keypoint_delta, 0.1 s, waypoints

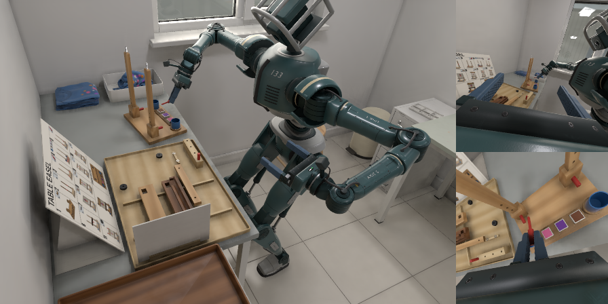R -205 731 1306, -40 84 -36, -32 24 92, 10. L 178 574 750, -71 -14 69, 70 0 71, 110. Base. Camera 876, 4 61 79, 100 -6 0

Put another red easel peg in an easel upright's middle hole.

R492503516490499508495492489 L499500499502500501500500503 B500500500
